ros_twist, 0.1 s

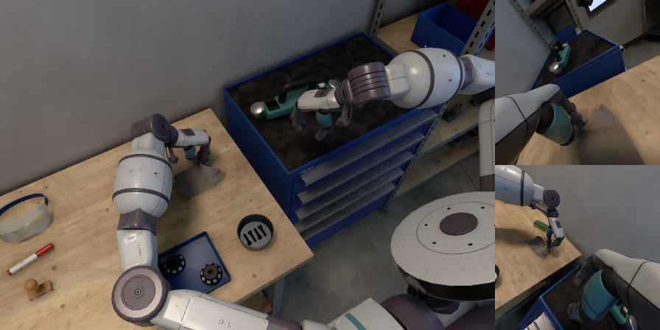R 638 -29 235, 1 0 -100, 93 37 1, 40, tips 21 28 154, 30 88 155, 6 88 155. L 842 253 46, 0 0 -100, -19 98 0, 0, tips 20 -50 154, 32 -65 155, 7 -57 152. Camera 121 438 1032, 51 -26 -82, -49 -87 -3

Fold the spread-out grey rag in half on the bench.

right_twist: {linear: {x: 0.000, y: 0.000, z: 0.000}, angular: {x: 0.00, y: 0.00, z: 0.00}}
right_gripper: {position: 0.040}
right_thumb: {thumb_x: 0.000, thumb_y: 0.000, thumb_z: 0.000}
right_index: {index_x: 0.000, index_y: 0.000, index_z: 0.000}
right_middle: {middle_x: 0.000, middle_y: 0.000, middle_z: 0.000}
left_twist: {linear: {x: -0.035, y: 0.034, z: 0.148}, angular: {x: -0.06, y: 0.01, z: 0.09}}
left_gripper: {position: 0.000}
left_thumb: {thumb_x: 0.000, thumb_y: 0.000, thumb_z: 0.000}
left_index: {index_x: 0.000, index_y: 0.000, index_z: 0.000}
left_middle: {middle_x: 0.000, middle_y: 0.000, middle_z: 0.000}
